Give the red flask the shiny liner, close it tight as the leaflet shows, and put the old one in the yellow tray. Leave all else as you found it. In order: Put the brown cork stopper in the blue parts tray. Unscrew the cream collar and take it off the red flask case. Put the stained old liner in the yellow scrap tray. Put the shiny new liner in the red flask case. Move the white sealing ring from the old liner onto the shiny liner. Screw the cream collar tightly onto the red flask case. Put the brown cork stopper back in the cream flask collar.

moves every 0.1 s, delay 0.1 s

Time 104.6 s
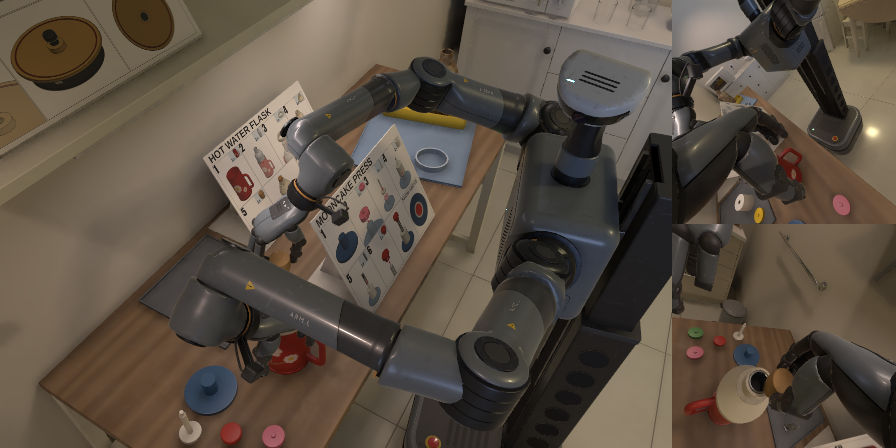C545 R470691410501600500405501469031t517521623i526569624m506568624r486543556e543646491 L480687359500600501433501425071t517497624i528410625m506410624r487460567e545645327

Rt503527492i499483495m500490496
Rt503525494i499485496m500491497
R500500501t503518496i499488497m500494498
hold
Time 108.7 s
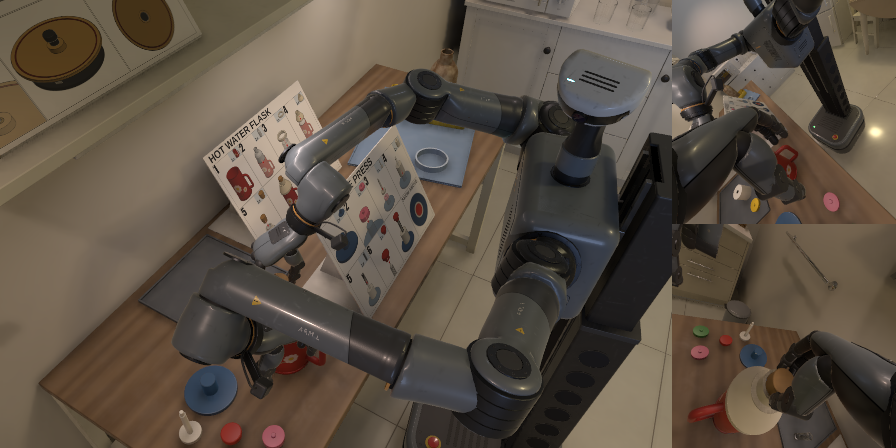C545 R471700409500600499405500470032t517520623i526569624m506568624r486543556e543649491 L480687359500600500434500424071t517497624i528410625m506410624r487460567e546645327

R500500500501503500500t500499500i500502500m500501500
R501498500501503500500t500499500i500502500m500502500
R501488500t500497500i500504500m500504500
R501477501t500492500i501509500m500511500r500498504
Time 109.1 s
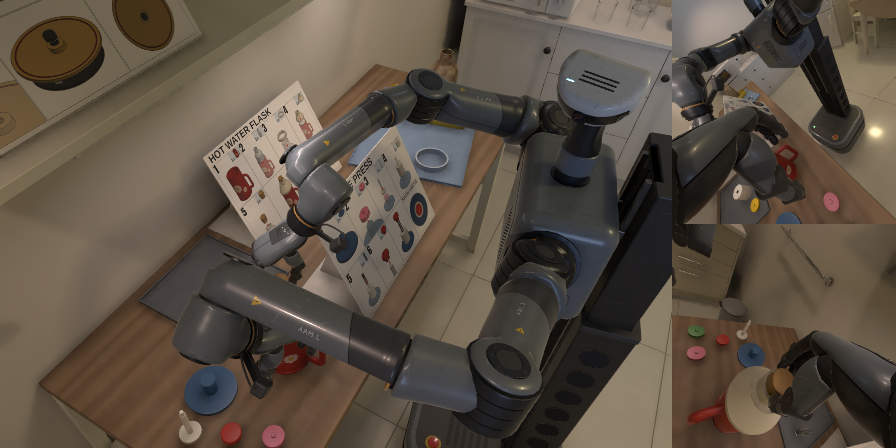C545 R471698409500600499403500474038t516518623i526573624m506572624r486543556e543647490 L480687359500600500434500424071t517497624i528410625m506410624r487460567e546645327

R505467506499501500500t500488500i501514500m500515500r500499505
R511462512500502500500t500486500i502517500m500517500r500500507
R521467523500504500500t500489500m500512500r500499506
R530476532500505499500r500499505
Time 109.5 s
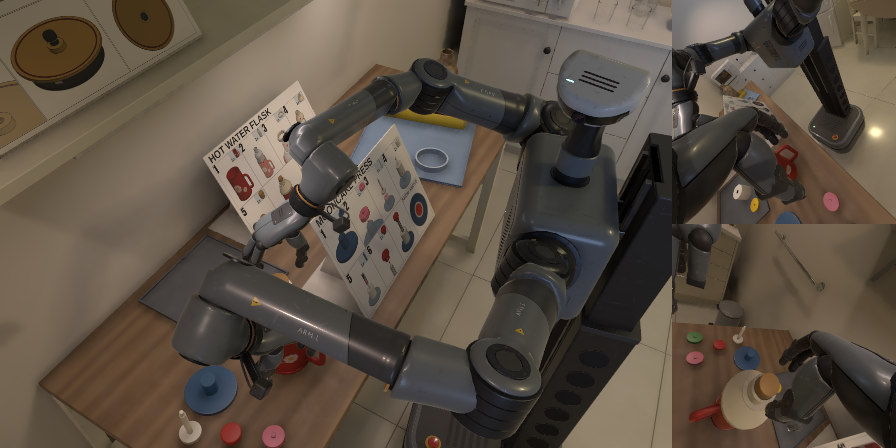C545 R474685413500600499403500476067t516505623i527589625m506588624r487542562e546639496 L480687359500600500434501424071t517497624i528410625m506410624r487460567e546645327

R534481537500506499500r500499503
R533483536500506499500
R528486530501505499500
R521489521501504499500t501501500
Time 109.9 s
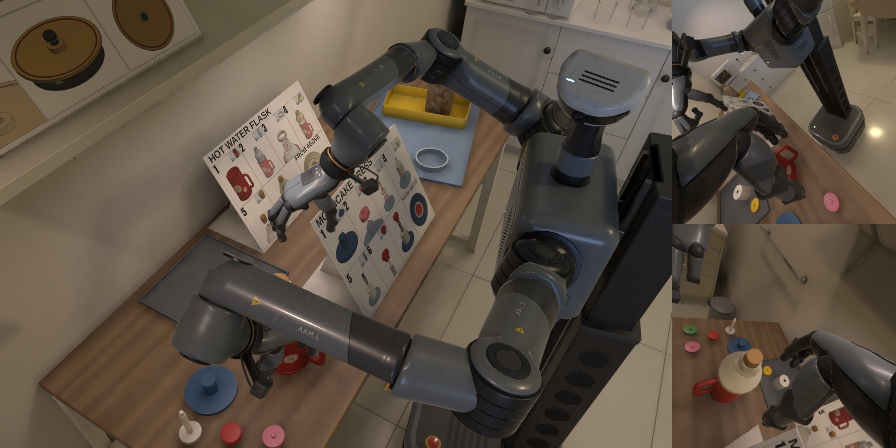C545 R488677428500600498401499485075t516500623i528592624m506592624r487540566e553633513 L480687359500600500434501424071t517497624i528410625m506410624r487460567e546645327

R512494511
hold
hold
hold
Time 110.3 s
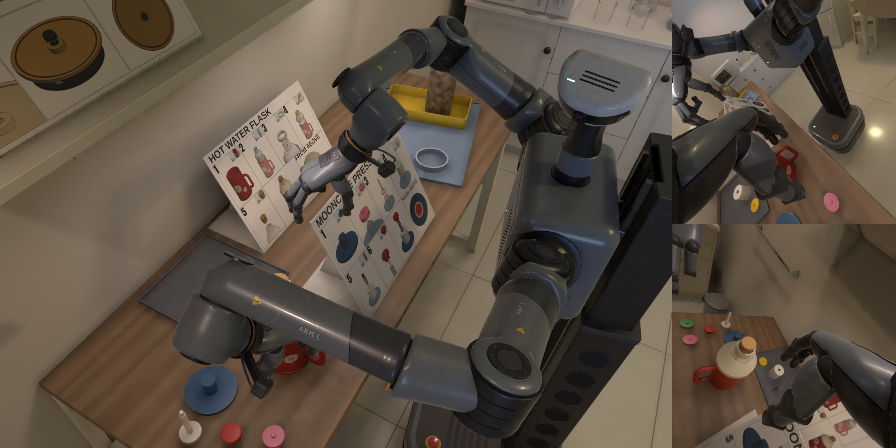C545 R492675432500600499401500487075t517501623i528592624m506592624r487540566e555631516 L480687359500600500434500424071t517497624i528410625m506410624r487460567e546645327

hold
hold
R500500501
R500500502
hold
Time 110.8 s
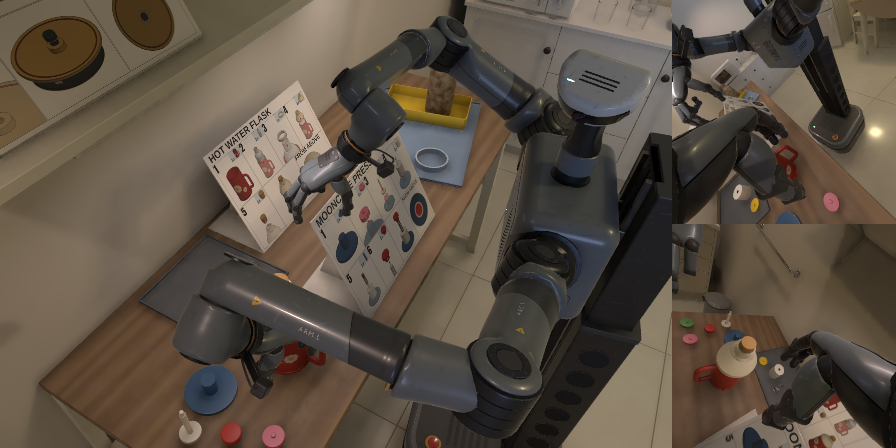C545 R492675432501600499401500487075t517501623i528592624m506592624r487540566e555632516 L480687359500600500434500424071t517497624i528410625m506410624r487460567e546645327

hold
hold
hold
hold
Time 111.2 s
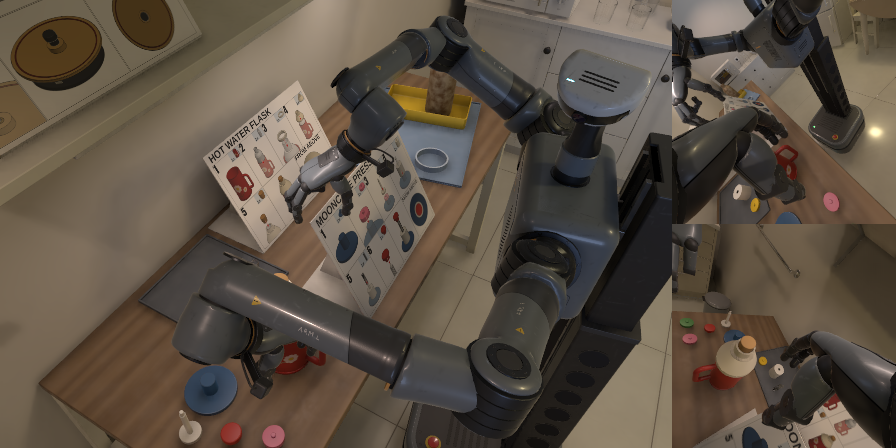C545 R492675432501600499401500487075t517501623i528592624m506592624r487540566e555632516 L480687359500600500434500424071t517497624i528410625m506410624r487460567e546645327

hold
hold
hold
hold
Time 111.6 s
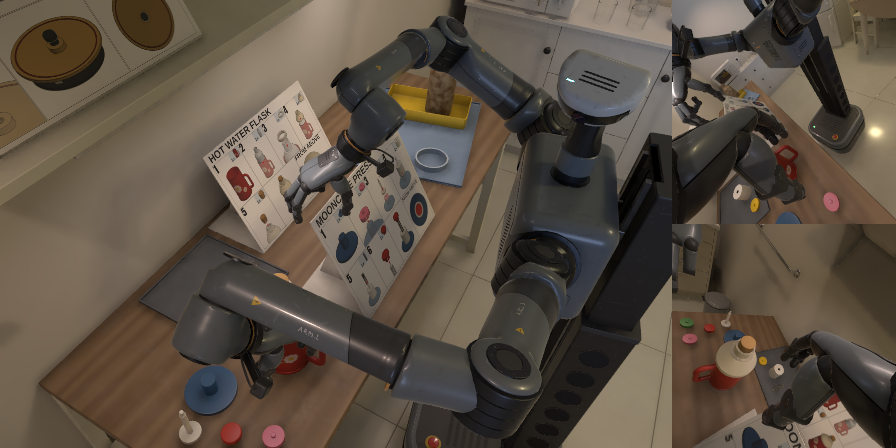C545 R492675432501600499401500487075t517501623i528592624m506592624r487540566e555632516 L480687359500600500434500424071t517497624i528410625m506410624r487460567e546645327

done
